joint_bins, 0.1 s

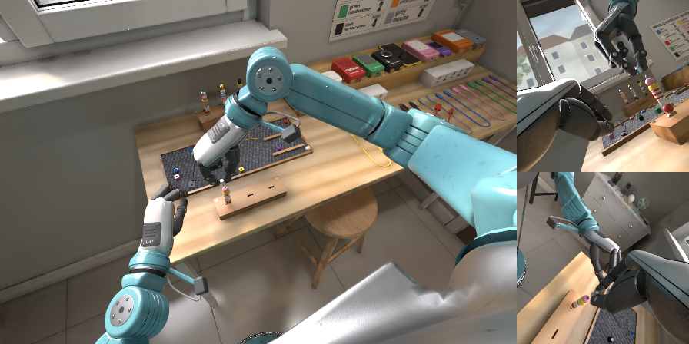R joints 58 39 -46 112 81 -80 -28, 453 -112 117, 0 0 -100, 10 100 0, 0, tips 15 36 125, 16 58 126, 6 44 64. L joints 12 16 -46 109 -59 -21 80, 484 -27 59, 64 -49 -59, -60 15 -78, 2, tips 15 -38 124, 21 -55 125, 4 -56 125. Torso joints 228. Base. Camera 166 -36 523, 52 -29 -80, -49 -87 0

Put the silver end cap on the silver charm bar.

128 128 128 128 129 128 127 0 128 128 128 128 128 128 128 128 128 128 128 128 128 128 128 128 6 128 128 128 128 128 128 128 128 128 128 128 128 128
